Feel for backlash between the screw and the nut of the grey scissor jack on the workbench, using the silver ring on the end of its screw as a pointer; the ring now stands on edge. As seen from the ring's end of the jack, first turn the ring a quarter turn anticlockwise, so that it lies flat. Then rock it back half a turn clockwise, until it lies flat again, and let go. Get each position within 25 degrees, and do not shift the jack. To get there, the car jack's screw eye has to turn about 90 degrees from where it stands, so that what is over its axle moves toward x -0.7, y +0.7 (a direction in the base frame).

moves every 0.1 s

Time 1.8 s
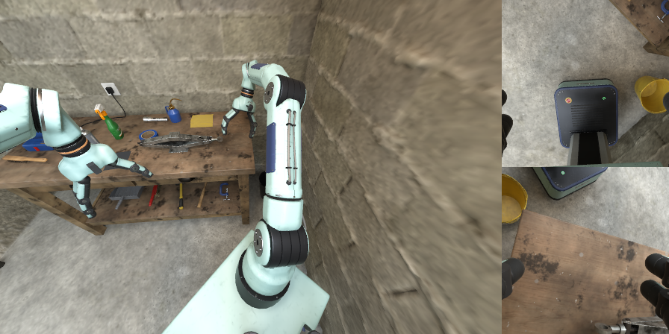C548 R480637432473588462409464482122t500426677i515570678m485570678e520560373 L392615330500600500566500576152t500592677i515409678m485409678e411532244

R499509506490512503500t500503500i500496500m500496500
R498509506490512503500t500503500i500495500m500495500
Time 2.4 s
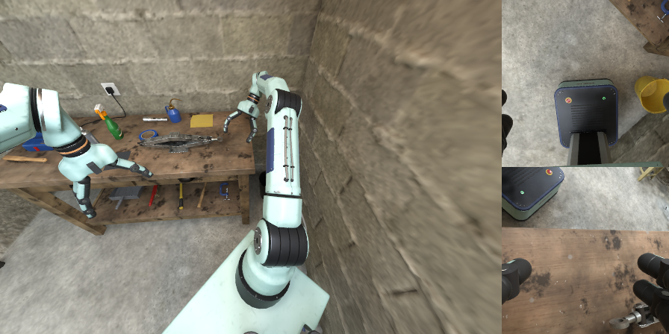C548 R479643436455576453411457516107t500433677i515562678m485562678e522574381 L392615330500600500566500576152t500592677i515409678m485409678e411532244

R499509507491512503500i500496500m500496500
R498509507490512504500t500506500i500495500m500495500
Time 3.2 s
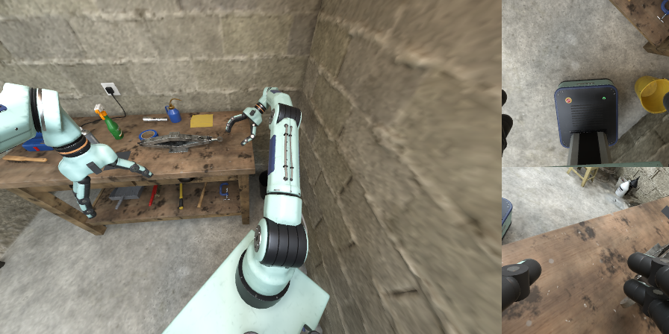C548 R477650442431557455429460558087t500443677i515552678m485552678e527589387 L392615330500600500566500576152t500592677i515409678m485409678e411532244

R499509508491513503500t500503500i500496500m500496500
R498509508490512503500t500504500i500495500m500495500
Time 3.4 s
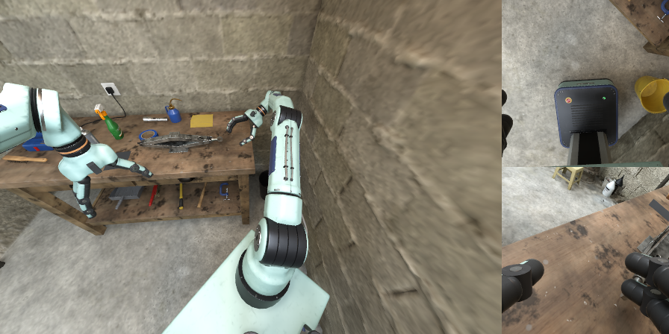C548 R476652444426552457436463567081t500446677i515549678m485549678e528591388 L392615330500600500566500576152t500592677i515409678m485409678e411532244

R498509507490512504500t500505500i500496500m500496500
R498509507491513504500i500495500m500495500
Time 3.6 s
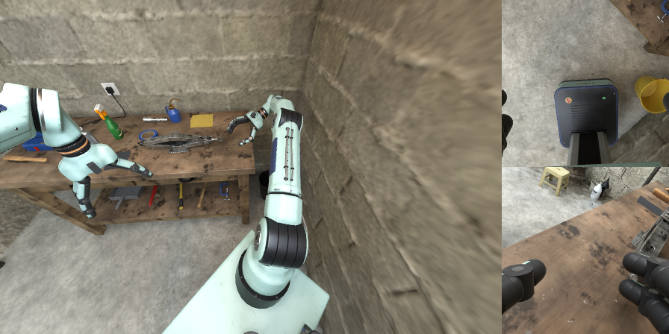C548 R476654445421547460443467575076t500449677i515547678m485547678e530594388 L392615330500600500566500576152t500592677i515409678m485409678e411532244

R497508508491513503500t500505500i500496500m500496500
R497509508490513503500t500505500i500495500m500495500
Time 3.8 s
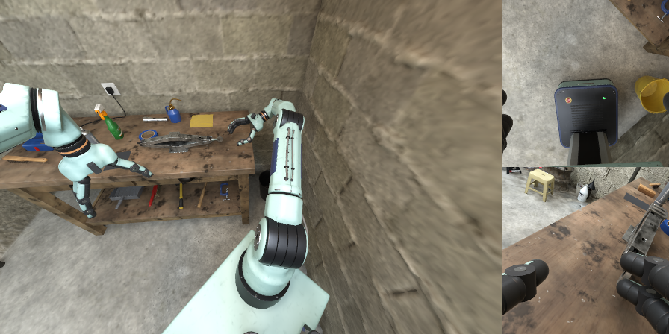C548 R475655448417542465451471582071t500451677i515544678m485544678e531595388 L392615330500600500566500576152t500592677i515409678m485409678e411532244

R497510508490513504500t500505500i500496500m500496500
R497509509490513504500t500505500i500495500m500495500
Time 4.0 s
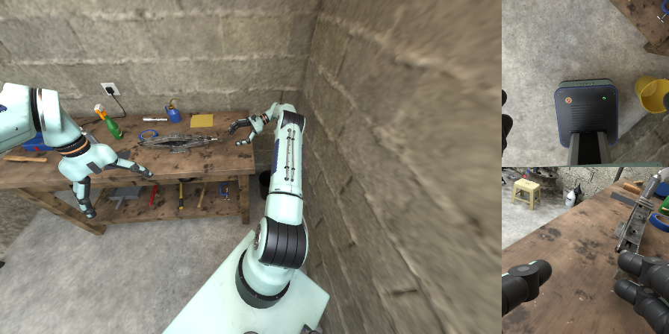C548 R474657449412537470460477588065t500454677i515542678m485542678e532596388 L392615330500600500566500576152t500592677i515409678m485409678e411532244

R497508509490513503500t500505500i500496500m500496500
R497508509491513503500t500505500i500495500m500495500
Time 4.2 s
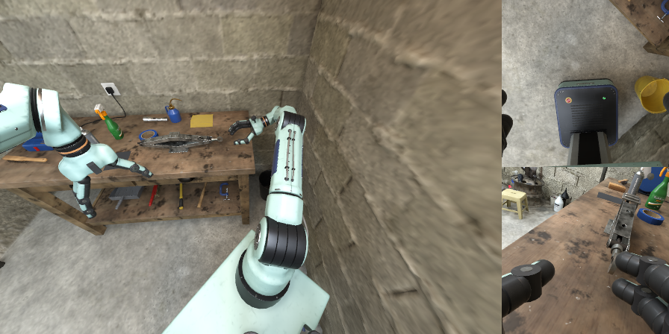C548 R473659452409533475469483593059t500458677i515539678m485539678e533597389 L392615330500600500566500576152t500592677i515409678m485409678e411532244

R497508508491513503500t500505500i500496500m500496500
R497507508491512503500t500506500i500495500m500495500
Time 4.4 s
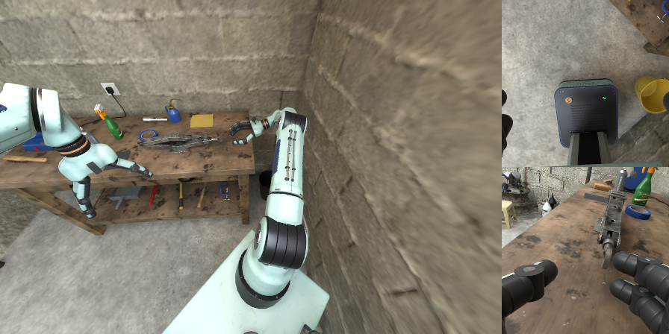C548 R472661453406529482478489597054t500461677i515537678m485537678e534597388 L392615330500600500566500576152t500592677i515409678m485409678e411532244

R497506507492510503500t500506500i500496500m500496500
R497506506493509502500t500508498i500494499m500494499
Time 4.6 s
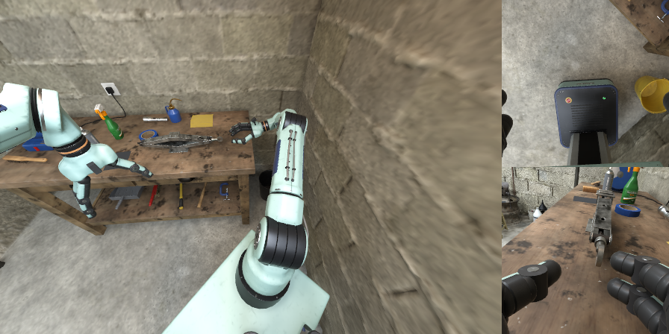C548 R472662455405527487485494599047t500464677i515534678m485534678e535598388 L392615330500600500566500576152t500592677i515409678m485409678e411532244

R498506505494508501500t500516495i500488497m500488497
R499504504496506501500t500499500i500499500m500499500
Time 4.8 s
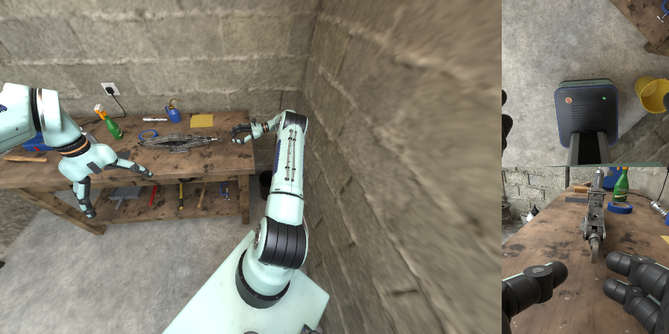C548 R471663456404525491490498599032t500473674i515527677m485527677e535597388 L392615330500600500566500576152t500592677i515409678m485409678e411532244

R499502502497504501500t500495502i500503501m500503501
R499502501
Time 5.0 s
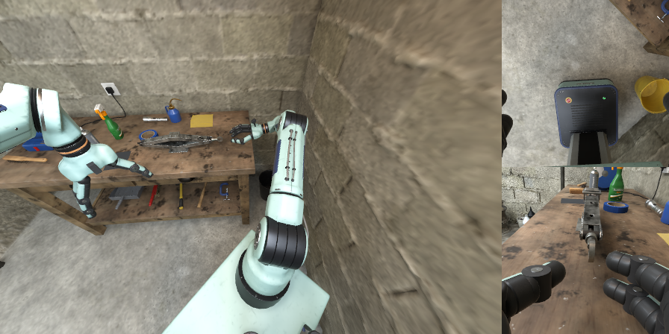C548 R471664457403524493492500600042t500467676i515531678m485531678e535597388 L392615330500600500566500576152t500592677i515409678m485409678e411532244

hold
Rt500499500
R500499500i500501500m500501500
hold
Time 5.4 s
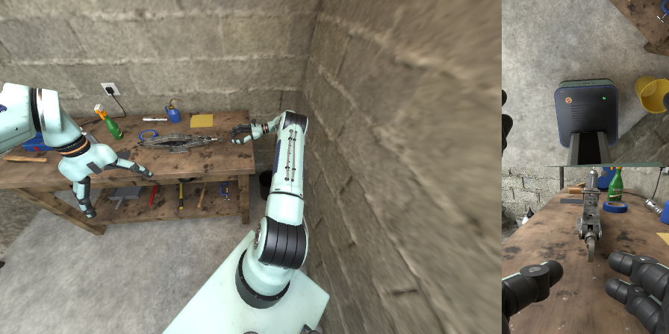C548 R471664457403524493492500600045t500466677i515532678m485532678e535597388 L392615330500600500566500576152t500592677i515409678m485409678e411532244

R498500500500501500500
R496500500t500501500
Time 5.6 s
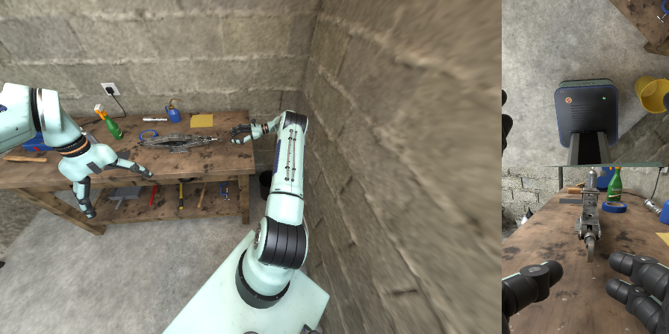C548 R471664457403524493493500600045t500466677i515533678m485533678e535597388 L392615330500600500566500576152t500592677i515409678m485409678e411532244

R494501500500500499500t500502500i500498500m500498500
R492502500500500498500t500506498i500496499m500496499
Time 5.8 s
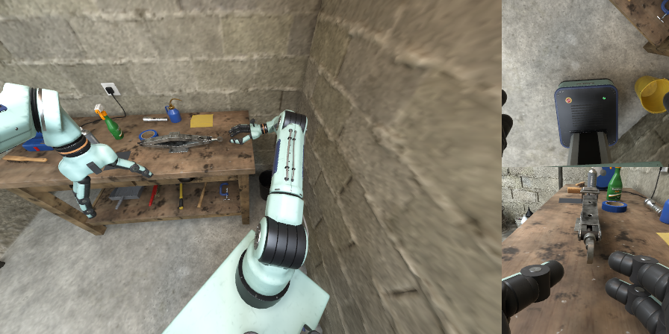C548 R469664457403525493493500600043t500467677i515532678m485532678e534597388 L392615330500600500566500576152t500592677i515409678m485409678e411532244

R489503500500500498500t500501500i500499500m500499500
R487502501500500497500t500506499i500496499m500496499
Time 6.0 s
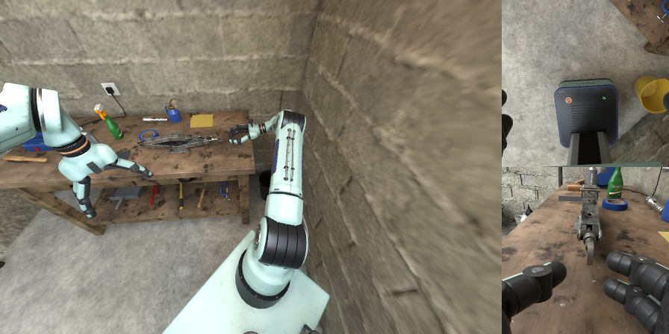C548 R467665457404527493493500600039t500469676i515530678m485530678e533596388 L392615330500600500566500576152t500592677i515409678m485409678e411532244

R485503501501500496500t500500501i500499501m500499501
R483502501501500496500t500504500i500497500m500497500
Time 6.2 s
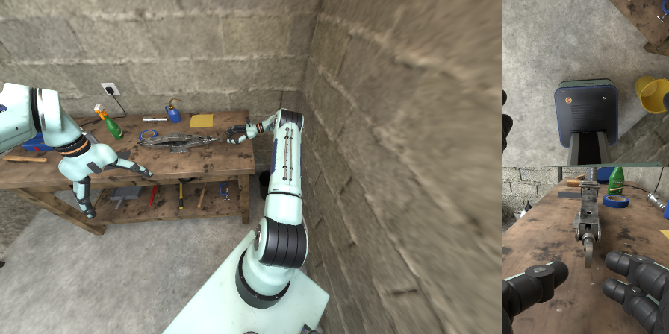C548 R463665457405530493493500600036t500471676i515529678m485529678e531595388 L392615330500600500566500576152t500592677i515409678m485409678e411532244

R483503500500500496500t500511497i500491498m500491498
R481504500500500496500t500501500i500498500m500498500
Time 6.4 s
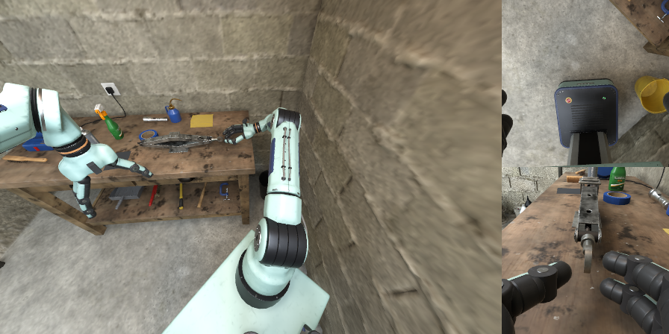C548 R460666458406532493493500600025t500477675i515524677m485524677e528594389 L392615330500600500566500576152t500592677i515409678m485409678e411532244

R482504500500500496500t500501500i500499500m500499500
R483502500501500496500t500496502i500502501m500502501
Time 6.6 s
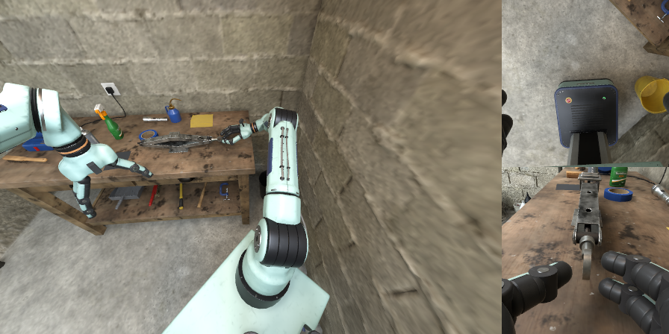C548 R456667458407535493493500600028t500475676i515525677m485525677e526594389 L392615330500600500566500576152t500592677i515409678m485409678e411532244

R487502500501501496500
R489502500500500497500t500503499i500497499m500497499
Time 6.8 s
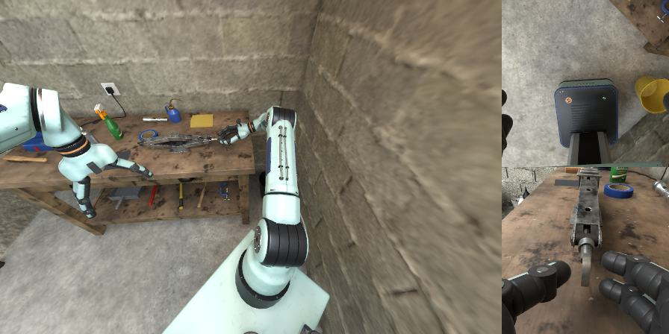C548 R453668458407537494493500600030t500474676i515526678m485526678e524592389 L392615330500600500566500576152t500592677i515409678m485409678e411532244

R492502500500500498500t500501500i500499500m500499500
R493501500t500504499i500498500m500498500
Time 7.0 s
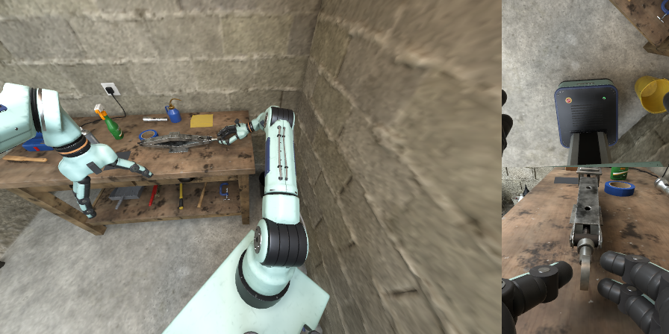C548 R452668458408538493493500600026t500475676i515524677m485524677e522592388 L392615330500600500566500576152t500592677i515409678m485409678e411532244

R495500500t500508498i500495499m500495499
R498500500500500499500t500498501i500500501m500500501
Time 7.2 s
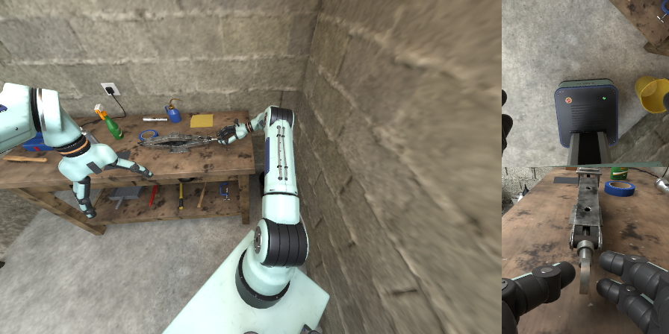C548 R451668458408539493493500600020t500480675i515522677m485522677e522592389 L392615330500600500566500576152t500592677i515409678m485409678e411532244

R500500500
hold
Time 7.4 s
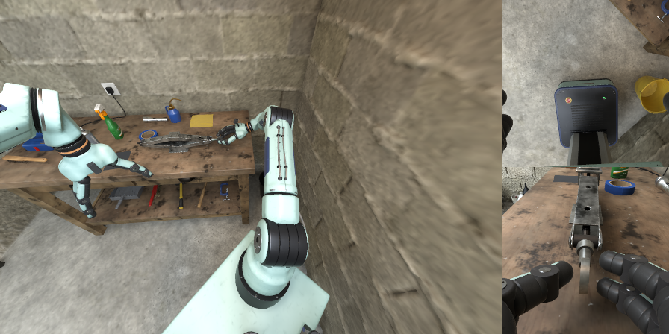C548 R451668458408539493493500600026t500475676i515523678m485523678e522592388 L392615330500600500566500576152t500592677i515409678m485409678e411532244

Rt500499500i500500501m500500501
Rt500501500i500499500m500499500
R501500500t500507498i500494498m500494498
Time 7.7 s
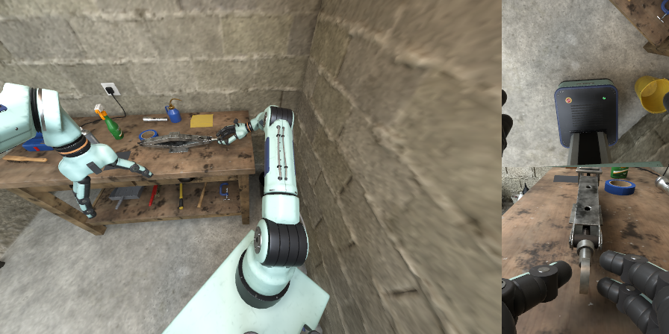C548 R451668458408539493493500600026t500475677i515523679m485523679e522592388 L392615330500600500566500576152t500592677i515409678m485409678e411532244

R502500500t500501500i500497499m500497499
Rt500503500i500495500m500495500
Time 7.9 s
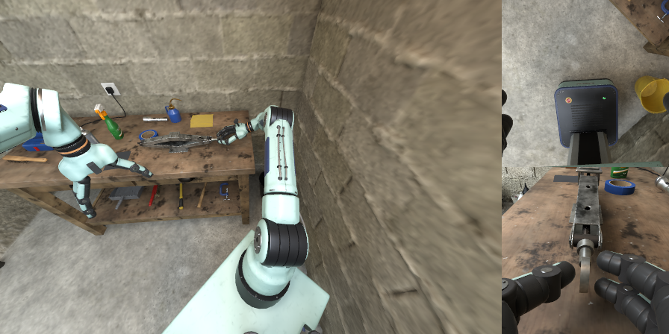C548 R451668458408539493493500600019t500478676i515520677m485520677e522592388 L392615330500600500566500576152t500592677i515409678m485409678e411532244

Rt500503501
Ri500496501m500496501
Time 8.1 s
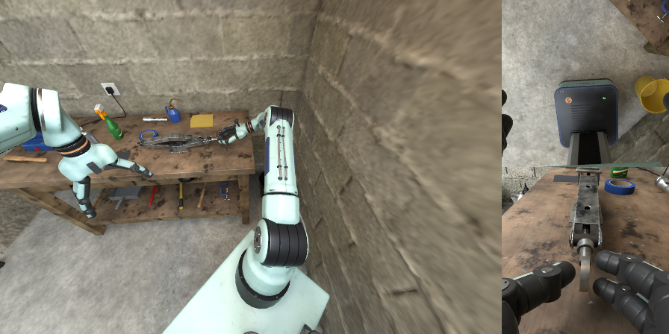C548 R451668458408539493493500600017t500479676i515518678m485518678e522592388 L392615330500600500566500576152t500592677i515409678m485409678e411532244

Rt500504500i500495500m500495500
Rt500505500i500495500m500495500
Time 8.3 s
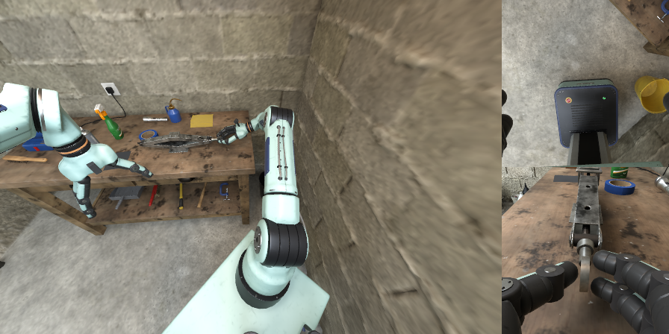C548 R451668458408539493493500600012t500481677i515516678m485516678e522592388 L392615330500600500566500576152t500592677i515409678m485409678e411532244

Rt500505500i500494500m500494500
Rt500505500i500495500m500495500
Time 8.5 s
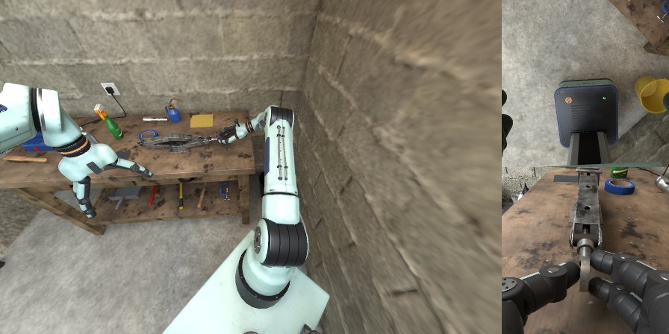C548 R451668458408539493493500600006t500485677i515513678m485513678e522592388 L392615330500600500566500576152t500592677i515409678m485409678e411532244

Rt500505500i500498500m500498500
Rt500502499i500497499m500497499
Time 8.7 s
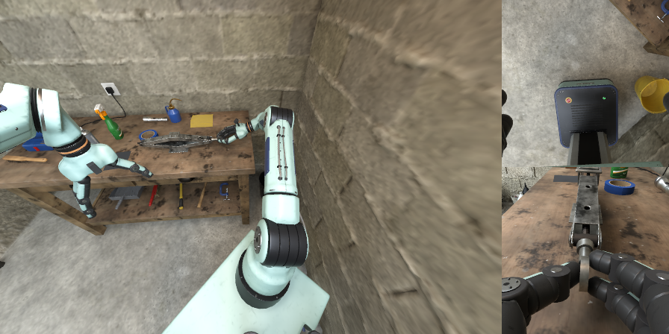C548 R451668458408539493493500600001t500488676i515511678m485511678e522592388 L392615330500600500566500576152t500592677i515409678m485409678e411532244

Rt500510495i500491496m500491496
Rt500518491i500484493m500484493
Rt500521489i500481491m500481491
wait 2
R500499499502499500500
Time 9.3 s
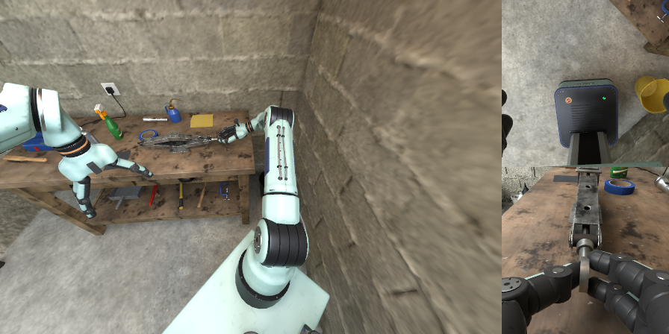C548 R451668458408539493493500600000t500489675i515510678m485510678e522592388 L392615330500600500566500576152t500592677i515409678m485409678e411532244

R500499499505498501500
R500499499508497501500
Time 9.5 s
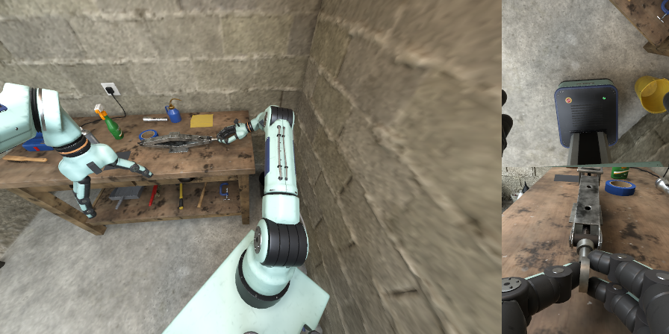C548 R451668458408539494492497600000t500489675i515511678m485510678e522592388 L392615330500600500566500576152t500592677i515409678m485409678e411532244

R500499499510495501500
R500499499513494501500
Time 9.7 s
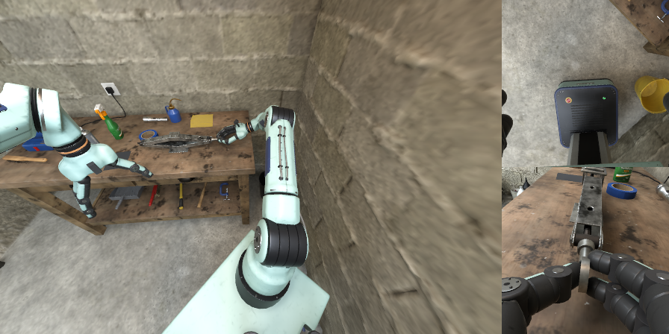C548 R451668458408539494489490599000t500489675i515511678m485510678e523592388 L392615330500600500566500576152t500592677i515409678m485409678e411532244

R500499499516493501500
R500500499517493501500
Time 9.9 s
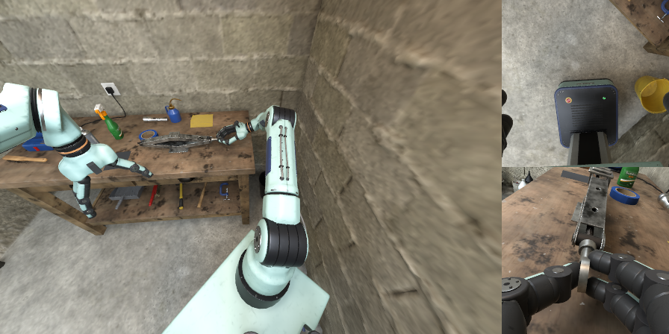C548 R451668458408539494485479597000t500489675i515511678m485509677e524592388 L392615330500600500566500576152t500592677i515409678m485409678e411532244

R501500499517492501500e501501500
R501500499517492501500
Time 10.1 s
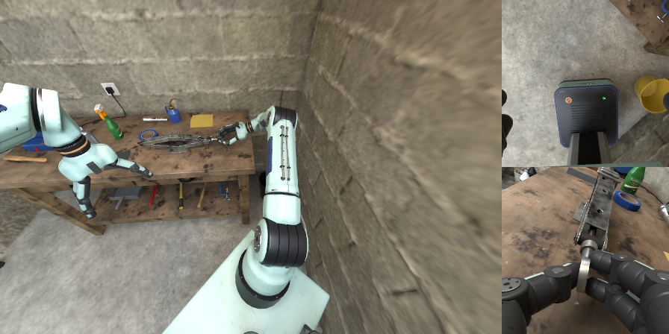C548 R451668458408539494480467592000t500488676i515512678m485509677e524592388 L392615330500600500566500576152t500592677i515409678m485409678e411532244

R500500499517492501500i500480491m500485493
R500500499517492501500
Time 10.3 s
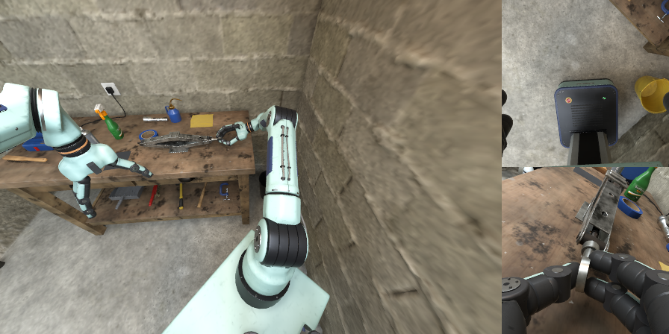C548 R451668458408539495476456586000t500488676i515512678m485509677e525592388 L392615330500600500566500576152t500592677i515409678m485409678e411532244

R500500499516492501500
R500500499516492500500
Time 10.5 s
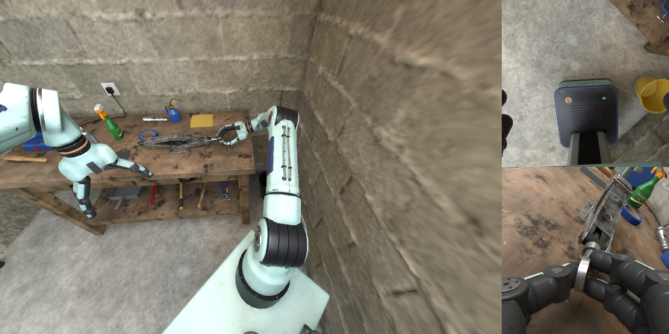C548 R451668458408538495473446579000t500487676i515512678m485508677e526592388 L392615330500600500566500576152t500592677i515409678m485409678e411532244

R500500499517492500500
R500500499517491501500
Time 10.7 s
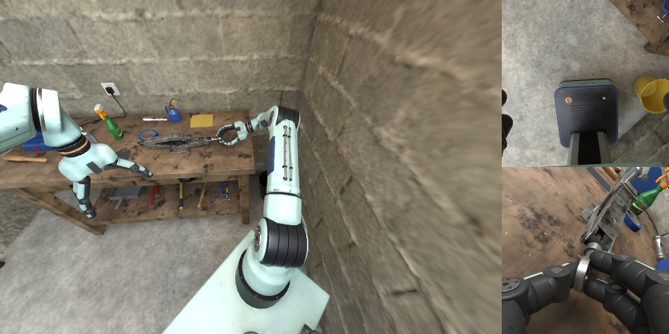C548 R451668458408539495469436571001t500487676i515512678m485508677e527592388 L392615330500600500566500576152t500592677i515409678m485409678e411532244

R500501499517491501500t500522489i500479491m500487495
R500501499517492500500
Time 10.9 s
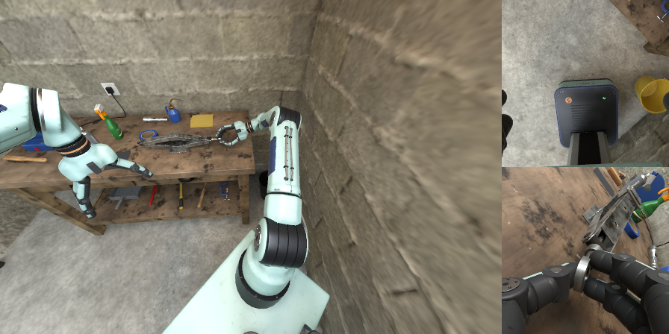C548 R451668458408538494467428561002t500487676i515513678m485508676e528592388 L392615330500600500566500576152t500592677i515409678m485409678e411532244

R500501499517492500500
R499501499516491500500
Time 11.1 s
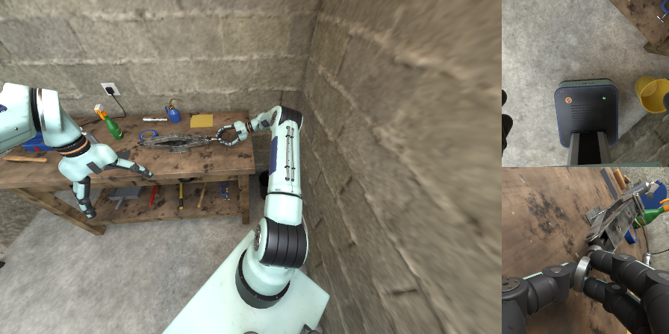C548 R451667458408539495464421549002t500486677i515513679m485508676e529592388 L392615330500600500566500576152t500592677i515409678m485409678e411532244

R499502499516491501500
R499502499517491501500t500523488i500477489m500488496
